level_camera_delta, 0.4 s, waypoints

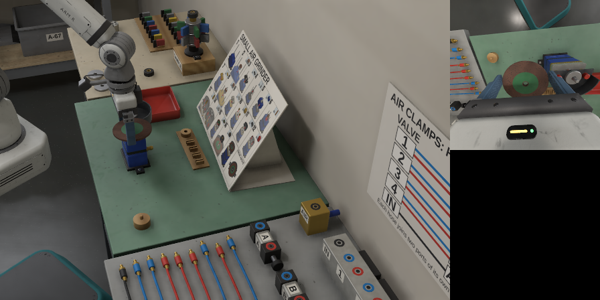R -244 925 1266, 1 100 -2, -32 2 95, 98. Base. Camera 1128, 0 62 79, 100 -1 0

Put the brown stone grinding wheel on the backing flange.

R481485610501500500489 B500500500
